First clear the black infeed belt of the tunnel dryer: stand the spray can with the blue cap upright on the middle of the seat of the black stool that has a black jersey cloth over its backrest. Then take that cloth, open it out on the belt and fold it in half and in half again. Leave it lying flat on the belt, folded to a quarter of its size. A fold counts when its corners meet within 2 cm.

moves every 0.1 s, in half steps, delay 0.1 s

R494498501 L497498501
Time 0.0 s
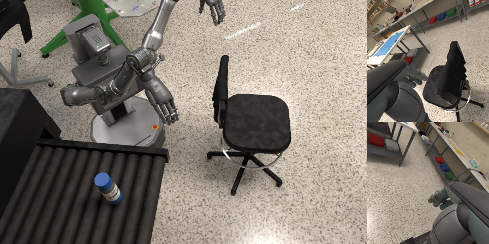C555 R467748440500600500560500420115t518487647i525624648m505625649r485625645l467623622e396757475 L522748595500600500440500580114t518513647i525376648m505376649r485375645l467377622e471750667

L497496501
R497492501e501492503 L497492501e504494498
R497484501e501484503 L496484500e503486499
R497476501e501476503 L496476500e503478499
R494468501e501470503 L494468501e503472499
R494462501e502462501 L497460501e503464499
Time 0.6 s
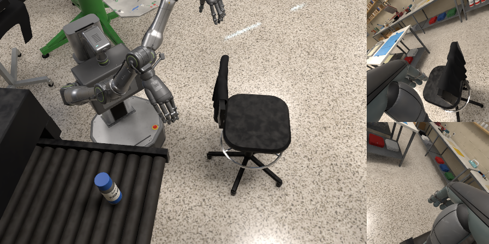C555 R467746440500600500560500420115t518487647i525624648m505625649r485625645l467623622e396755475 L522747595500600500440500580114t518513647i525376648m505376649r485375645l467377622e471748666

R494454501e501454503 L497452501e504456498
R497446501e500444507 L497444501e500448496
R497440501e497434512 L497438501e497440493
R496434502e495426516 L497434501e495436492
R494434501e495428516 L496434502e495438492
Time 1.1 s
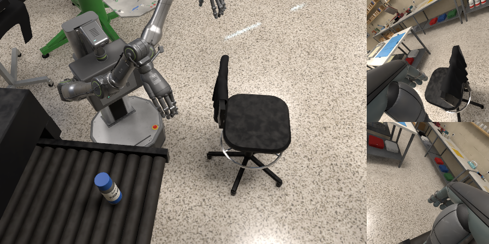C555 R467736440500600500560500420115t518487647i525624648m505625649r485625645l467623622e396744476 L522736595500600500440500580114t518513647i525376648m505376649r485375645l467377622e470738666

R494442501e497440508 L494440501e499444497
R496448500e501448503 L496446500e503450499
R497450501e503452499 L497450498e506452499
R497448501e502448501 L497448501e506450499
R494446501e501446503 L496446502e504448498
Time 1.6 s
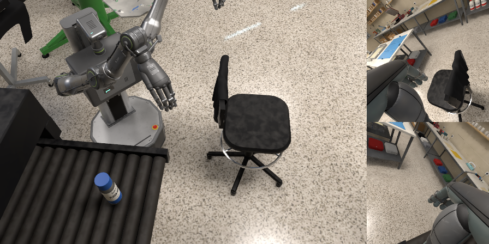C555 R467724440500600500560500420115t518487647i525624648m505625649r485625645l467623622e395730477 L522724595500600500440500580114t518513647i525376648m505376649r485375645l467377622e469725666

R494444501e498442506 L496444502e502446497
R494446501e501448503 L496446500e504448498
R494446501e501446503 L496444500e504448498
R496446500e500444504 L497444501e502446497
R497446501e501444506 L497444501e502448497
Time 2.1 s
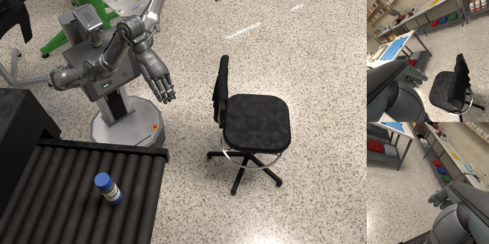C555 R467712440500600500560500420115t518487647i525624648m505625649r485625645l467623622e395719477 L522713595500600500440500580114t518513647i525376648m505376649r485375645l467377622e469714666

R494444501e500442507 L497444501e502446497
R494446501e501446503 L494444501e504448498
R494448501e502450501 L494446501e506450499
R494446501e501446503 L496444500e504448498
R496446502e502448504 L497446501e506448499
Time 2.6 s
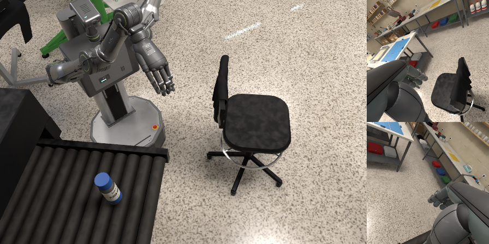C555 R467699440500600500560500420115t518487647i525624648m505625649r485625645l467623622e395707477 L522700595500600500440500580114t518513647i525376648m505376649r485375645l467377622e469702665

R496444502e501442506 L497444501e504446498
R494446501e502448501 L496446502e506450499
R494446501e500444504 L496444500e502446497
R494448501e501448503 L496446500e504450498
R494446501e501444506 L496444500e502448497
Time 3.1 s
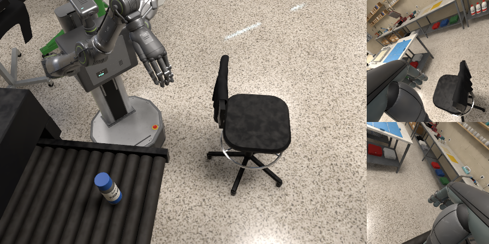C555 R467688440500600500560500420115t518487647i525624648m505625649r485625645l467623622e395695477 L522688595500600500440500580114t518513647i525376648m505376649r485375645l467377622e470690666

R494446501e500444504 L496444502e504448498
R494446501e500442507 L496444502e502446497
R494448501e501448503 L496448502e504450498
R494448501e502450501 L496448500e504450498
R494446501e501446503 L496446500e504448498
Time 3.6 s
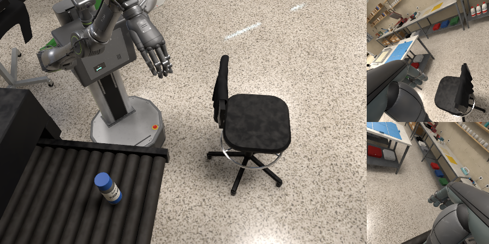C555 R467676440500600500560500420115t518487647i525624648m505625649r485625645l467623622e395684477 L522676595500600500440500580114t518513647i525376648m505376649r485375645l467377622e469678665

R494448501e502448501 L496446500e504448498
R494448501e502446504 L494446501e504448498
R494448501e502448504 L494446501e504450498
R494448501e501446506 L497446501e504448498
R494448501e501446506 L497446501e504448498
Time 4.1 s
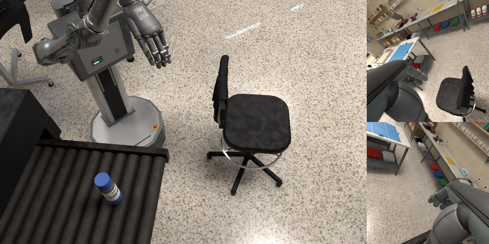C555 R467665440500600500560500420115t518487647i525624648m505625649r485625645l467623622e395673477 L522665595500600500440500580114t518513647i525376648m505376649r485375645l467377622e470667666

R494448501e502446504 L497446501e504448498
R494448501e502448501 L494446501e506450499
R494452501e505456496 L494450501e509454501
R494458501e508466491 L494456501e514460504
R494466501e507472493 L496464500e512466503
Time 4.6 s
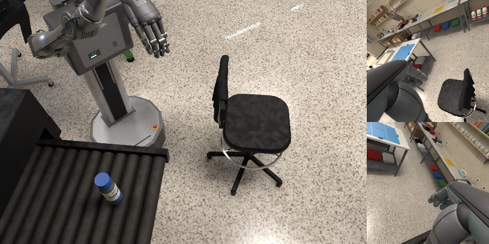C555 R467654440500600500560500420115t518487647i525624648m505625649r485625645l467623622e396662476 L522655595500600500440500580114t518513647i525376648m505376649r485375645l467377622e470656666

R494472501e504474498 L496472500e509474501
R494480501e502478504 L496480500e504482498
hold
hold
hold
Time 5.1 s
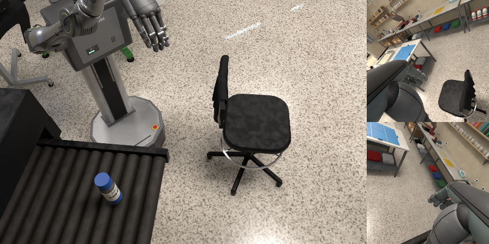C555 R467648440500600500560500420115t518487647i525624648m505625649r485625645l467623622e397657475 L522649595500600500440500580114t518513647i525376648m505376649r485375645l467377622e471651667

hold
L497496501
L497498501
L501502498
L508508495499498502500
L514516493
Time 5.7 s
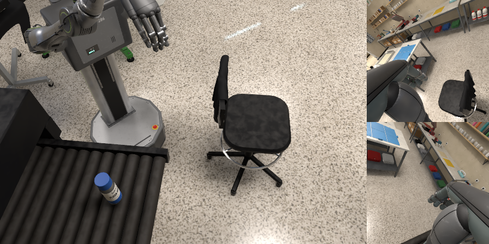C555 R467648440500600500560500420115t518487647i525624648m505625649r485625645l467623622e396657475 L522649594500600500440500580114t518513647i525376648m505376649r485375645l467377622e471651667

L521522490498498503500
L528528487498498503500
L532534483495496504500
L537540479495496504500
L542546475494496506500
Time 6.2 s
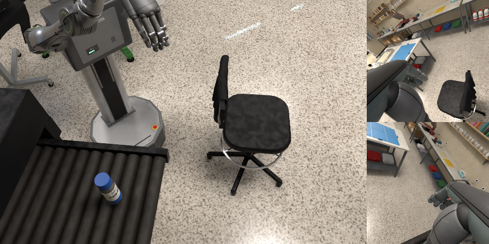C555 R467648440500600500560500420115t518487647i525624648m505625649r485625645l467623622e396657475 L527653592497600499439499579114t518513647i525376648m505376649r485375645l467377622e477654666

L544554472496496507500
L547560468495496508500
L547566464493494507500
L549572460493494507500
L550576456493494507500
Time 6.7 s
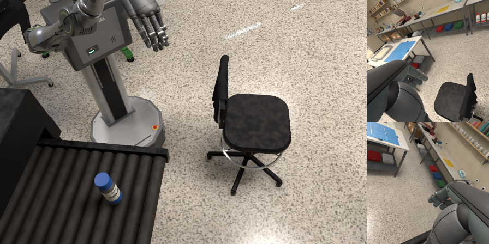C555 R467648440500600500560500420115t518487647i525624648m505625649r485625645l467623622e396657475 L538667585491599494436499577114t518513647i525376648m505376649r485375645l467377622e489664664

L547580452492496509500
L545584448490496508500
L541588443490494508500
L538592441490494508500e565586473
L533594438489494510500
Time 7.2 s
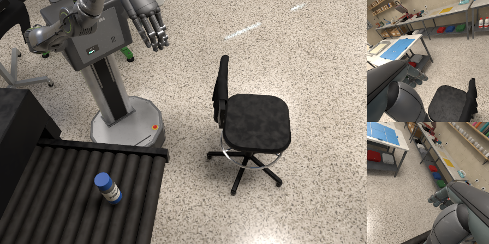C555 R467648440500600500560500420115t518487647i525624648m505625649r485625645l467623622e396657475 L550685573485598487433499574114t518513647i525376648m505375649r485375645l467377622e502678660

L528596435489496510500
L524596432487496509500
L518594431487496509500
L512592429486496510500
L506590428486496510500
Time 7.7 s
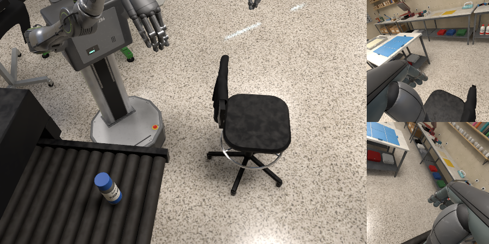C555 R467648440500600500560500420115t518487647i525624648m505625649r485625645l467623622e396657475 L557706558478595479431500572114t518513647i525376648m505375649r485375645l467377622e514697654

L502588427486496510500
L499584428486496510500
L493578429486496510500
L488574430486496510500
L484568433487496509500
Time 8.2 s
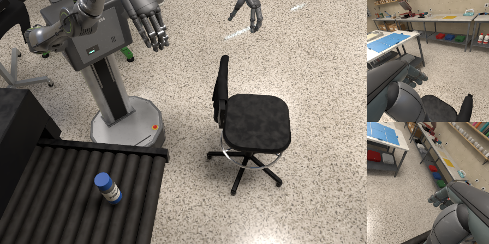C555 R467648439500600500560500420115t518487647i525624648m505625649r485625645l467623622e396657475 L558726542470590469428501570114t518513647i525376648m505375649r485375645l467377622e521717645

L482562436486496507500
L480558439486496507500
L479552444487496509500
L478546450487498509500
L478540453488498507500
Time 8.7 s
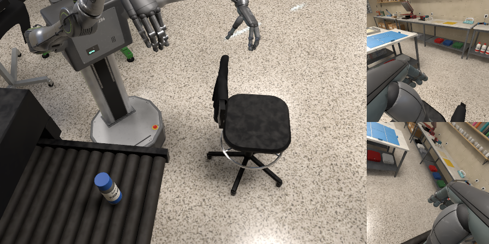C555 R467648439500600500560500420115t518487647i525624648m505625649r485625645l467623622e396657475 L555739528466585460427502568114t518513647i525376648m505375649r485375645l467377622e523735637

L479536458491498506500
L479530463491498506500
L480524468492498505500
L482518472492498505500
L485514479
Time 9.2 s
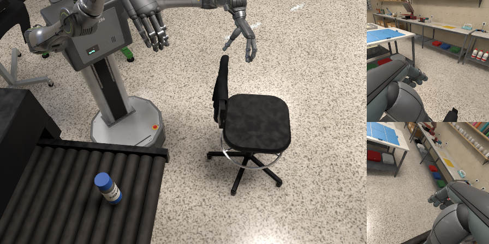C555 R467648439500600500560500420115t518487647i525624648m505625649r485625645l467623622e396657475 L551747518461580453426503567114t518513647i525376648m505375649r485375645l467377622e523746632

L488510485496500502500
L491504492
L493500496
hold
hold
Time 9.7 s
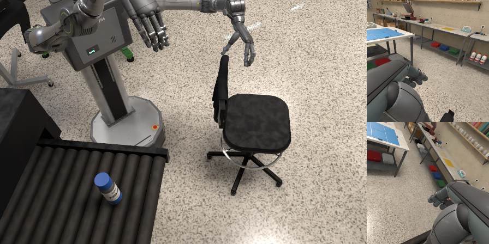C555 R467648439500600500560500420115t518487647i525624648m505625649r485625645l467623622e396657475 L549750514460577451425503566114t518513647i525376648m505375649r485375645l467377622e523750629

hold
hold
hold
L494496501
L493494503
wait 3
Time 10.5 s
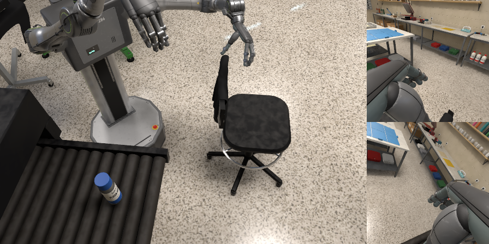C555 R467648440500600500560500420115t518487647i525624648m505625649r485625645l467623622e396657475 L548750514460577451425504566114t518513647i525376648m505375649r485375645l467377622e523750629

R495504497 L493502496499500502500
R493526470496500502500t500501500i500499500m500499500r500499500 L477520469491498506500t500498500i500501500m500501500r500502500l500501501
R491552437492502505500m500498500r500498500l500499501 L459540438482496512500t500493502i500504501m500502500r500504500l500502501
R490572413491504506500t500505501i500497501m500497500 L441554414478496516500t500498501i500502501m500503500r500502500
R487580406491504506500t500501501i500499501m500498500 L434556407475494520500t500493501i500503501m500501500r500503500l500502501
R482582410490504508500 L425548409474494522500t500489502i500505501m500502500
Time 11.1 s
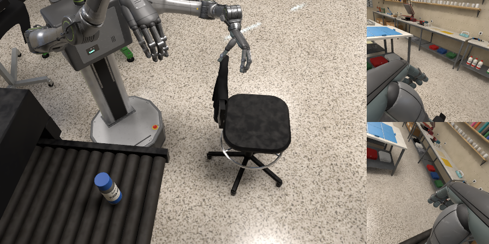C555 R467655431498600496559499419115t518489647i525623649m505623649r485623645l467622623e398665469 L543755505456571444424504565113t518509648i525379649m505377649r485378645l467379623e521761623

R478582417489504510500i500499500m500499500r500499500l500499501 L420540413472494522500t500499500i500503500m500503500r500503500l500499500
R475582420489504510500 L414530416472494522500t500502499i500501499m500505500r500503500l500501500
R473584421491502511500t500501501m500499500r500499500l500501500 L408524417470494524500i500501499m500505500r500504500
R470588421491504511500m500499500r500498500l500499500 L405514418468494527500i500502500l500503502
R467590422491504511500t500503501m500498500 L402506420466494528500i500503500m500504500r500503500l499501501
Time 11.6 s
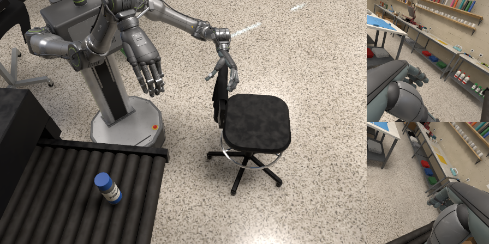C555 R464671413492599490557497418112t518490647i525617651m505621649r485622645l467620624e398683457 L527763487449552431421504561105t518506648i525383649m505382649r485382645l467382625e509785608

R462592426490504512500m500499500l500499501 L399496423464492529500
R459590431490504512500t500507501i500502499m500499500r500498500l500499501 L401488432464492529500t500501500i500502500m500501500r500502500l500502501
R454592435491504513500t500501500i500503499m500499500l500500501 L415482448471492527500t500488502i500509501m500505500
R453592436491504513500t500501500i500504499m500498500r500498500l500498501 L436482463477494521500t500499499i500501500m500501500r500501500
R450594441491504513500t500507501i500501499m500496500 L463486481485496512500t500500499
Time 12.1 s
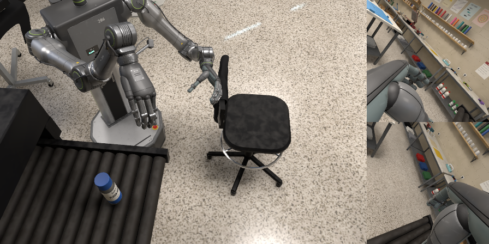C555 R455693394482597483555496417104t518496649i525614651m505619649r485619645l467619625e396702448 L505762468446518418417501555097t518503649i525389650m505387649r485386645l467386627e489806592

R448594445491506513500t500500499i500504498m500498500r500498500 Lt500504498
R444594447490506515500i500502498r500499500 Lt500497500i500502500m500501500
R440594449492506516500t500497499i500504498m500499500r500498500l500501500 Lt500486502i500508501m500504500
R435594453492506516500i501504498r500499500 Lt499500500i500499500m500499500
R430594457492506516500t500501500i501505498m500498500r500498500l500499500 Lt500504499m500498500
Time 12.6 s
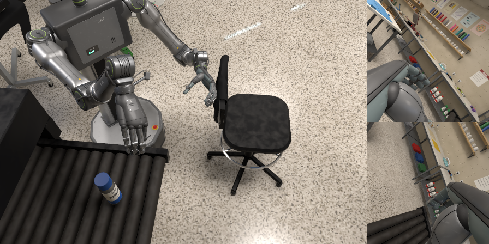C555 R445712382472593478553496415102t518496648i524613651m505617649r485617645l467616626e391723442 L500760465446510416416500554093t518500648i525390649m505388649r485386645l467386627e483809588

R427592462492506516500i500505498m500499500l500499500
R425592466494506517500t500504501i500507498m500499500r500498500
R423590472494506517500t500513501i500503499m500496500
R421590475494506520500t500501500i500507498m500498500l500499501
R418588480494506520500i500504498r500499500
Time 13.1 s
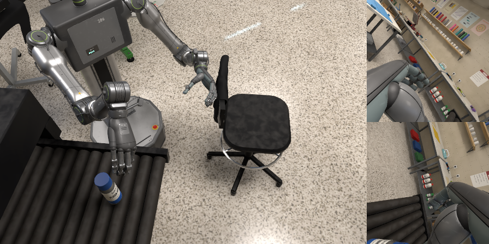C555 R428735373459587474549497413095t518501649i525613651m505614649r485615645l467615626e383745440 L500760465446510416416500554096t518501648i525388649m505387649r485386645l467386627e483809588

R417586485494506520500i500505498
R425572490495506516500i501504498
R441554495497504512500i501505498
R465530499497502508500i500505498
Rt500503500i500507498m500499500
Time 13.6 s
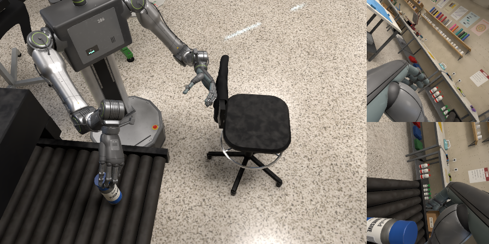C555 R411752369447580472546499411097t518499648i525612652m505613649r485614645l467614627e374763441 L500760465446510416416500554096t518501648i525388649m505387649r485386645l467386627e483809588

R494502501t500512501i500503499m500496500
Rt500499500i500507498m499500500
Ri500504498m500501500
Ri500505498m500502500
Ri501504498
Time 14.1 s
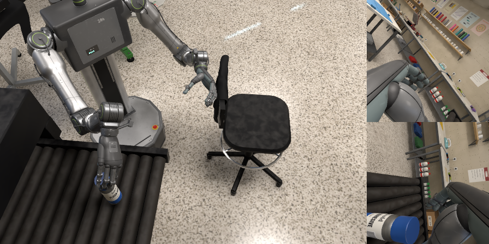C555 R409753369445579472546500411092t518503649i524613651m504611649r485614645l467614627e373765441 L500760465446510416416500554096t518501648i525388649m505387649r485386645l467386627e483809588

R496496502i501505498
Ri500505498
R496496502t500505500i500507498m500499500
Rt500515501i500501500m500496500
Rt501525500i500495501m500493500
Rt500494499i500506498m500502500
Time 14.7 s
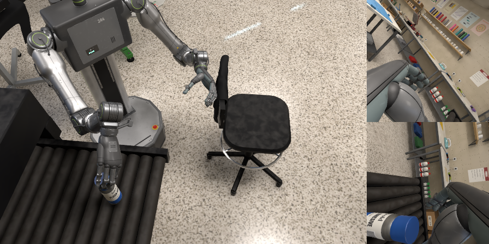C555 R409753369445579472546500411090t518505649i525613651m505611649r485614645l467614627e373765441 L500760465446510416416500554096t518501648i525388649m505387649r485386645l467386627e483809588

Ri500506497
R496508502t499485499i500501498m500504500r500498500l500499500
R492526505
R487550506t500501500i500501500m500497500r500497500l500498501
R482572505502502501500i500499500
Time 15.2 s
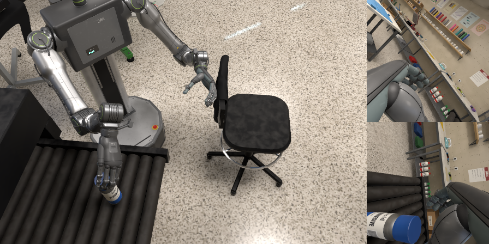C555 R409755369445579472546500411095t518500648i525613650m505612649r485612645l467613627e373766442 L500760465446510416416500554096t518501648i525388649m505387649r485386645l467386627e483809588

R479586503t500503500i500497500m500496500r500496500l500497501
R480586501
R484574499t500503500i500497500m500498500l500498501
R488558500i500497500
R493538500m500499500
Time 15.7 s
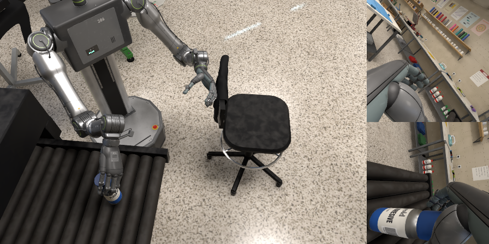C555 R405772369445579473545501411088t518504648i525611650m505608649r486608644l467610628e368778446 L500760465446510416416500554096t518501648i525388649m505387649r485386645l467386627e483809588

Ri500497500
Rt500504500i500501500m500499500
R497498501t500501500
Rt500503500i501498500m500497500r500496500l500497501
Rt500504500m500495500r500495500l500495501
Rm500495500r500495500l500495501
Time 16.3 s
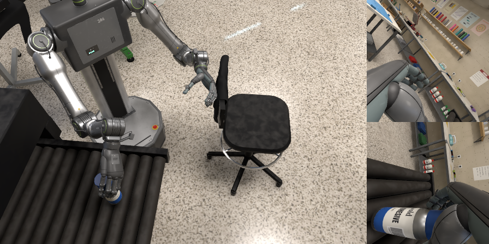C555 R405777369445579473545501411084t518507648i525609650m505606649r486608644l467609629e366781448 L500760465446510416416500554096t518501648i525388649m505387649r485386645l467386627e483809588

Rt500504500i500497500m500495500r500495500l500495500
Rt500504500i500497500m500495500r500495500l500496500
Rt500504500i500497500m500495500r500495500l500496500
Rt500504500i500497500m500495500r500495500l500496500
Rt500504500i500497500m500495500r500495500l500496500
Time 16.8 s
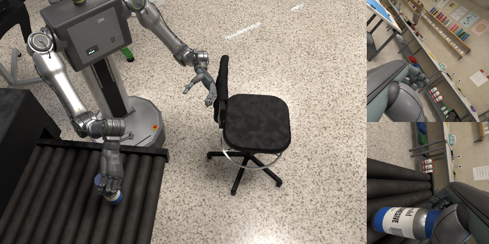C555 R404777369445579473545501411071t518513648i525604650m505598649r486599644l467600630e366781448 L500760465446510416416500554096t518501648i525388649m505387649r485386645l467386627e483809588

Rt500504500i500496500m500495500r500495500l500496500
Rt500499500m500500499r500495500l500496500
Ri500496500m500501500r500495500l500496500
Ri500496500r500495500l500496500
Ri500496500r499495500l500496500
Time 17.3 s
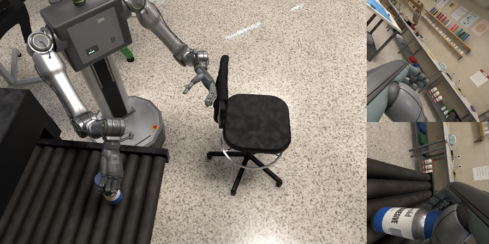C555 R404777369445579473545501411065t518514648i525598650m505595649r486590645l467593630e366781448 L500760465446510416416500554096t518501648i525388649m505387649r485386645l467386627e483809588

Ri500495500r499495500l500496500
Ri500495500r500495500l500496500
Rt500507499i500497499m500498499r500504500l500503500
Rt501521498i499492499m500495499
Rt502533494i499486497m500492498
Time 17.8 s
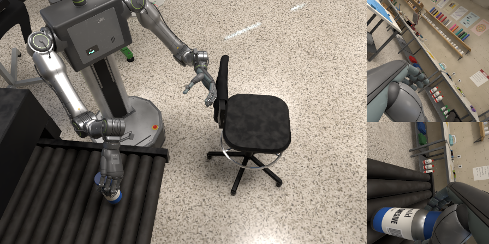C555 R404777369445579473545501411063t518514648i525593650m505595649r485584645l467588630e366781448 L500760465446510416416500554096t518501648i525388649m505387649r485386645l467386627e483809588

Rt503533493i499482497m500491498
Rt503533493i499478497m500488498
Ri499477496r500498500l500498500
Rm501487498
Ri500478496
hold
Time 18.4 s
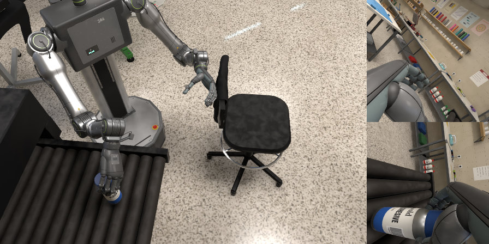C555 R404777369445579473545501411058t518519648i525594649m505594649r485587645l467590630e366781448 L500760465446510416416500554096t518501648i525388649m505387649r485386645l467386627e483809588

R499486502
R500464504
R506436509498496499500
R514412519498492499500
R529412533500484500500
R542426549500476500500
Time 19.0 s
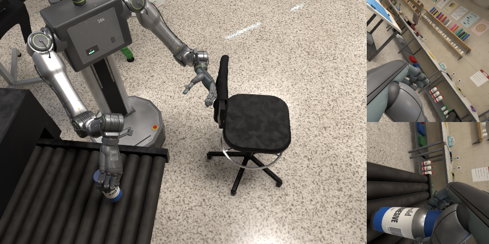C555 R406769370446579471547500412058t519519648i526594649m505594649r485587645l467590630e368777446 L500760465446510416416500554096t518501648i525388649m505387649r485386645l467386627e483809588

R555450562500466500500
R563468572500460500500
R567476574500456500500
R568480575500456500500
R568480575500456500500
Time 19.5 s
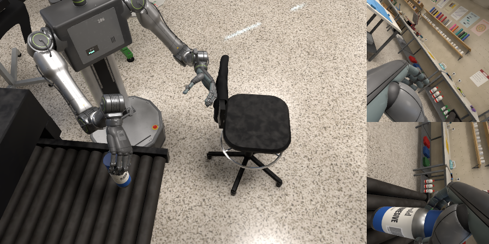C555 R418758382454579458567500426058t519519648i526594649m505594649r485587645l467590630e376775450 L500760465446510416416500554096t518501648i525388649m505387649r485386645l467386627e483809588

R567482577500456500500
R566480575500454500500
R566482575502454501500
R567480574502454501500
R567480574502456501500
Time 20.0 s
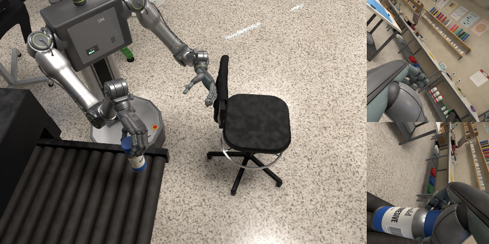C555 R435754398471578445588500453058t519519648i526594649m505593649r485587645l467590630e384777459 L500760465446510416416500554096t518501648i525388649m505387649r485386645l467386627e483809588

R567480574501454498500
R565480573501454498500
R563480572501454498500
R566480571501456498500
R566480571501456498500
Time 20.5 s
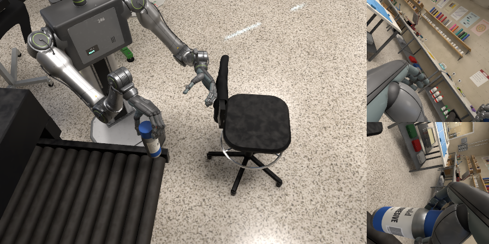C555 R451751414491578438599501486058t519519648i526594649m505593649r485587645l467590630e390776466 L501760465446510416416500554096t518501648i525388649m505387649r485386645l467386627e483809588

R567482569500456500500
R565482568500456500500
R565484566501458498500
R566488564503460499500 L489500491t500498500m500501500r500501500l500501500
R566492559503464499500 L478502474500502500500t500493501i500503500m500502500
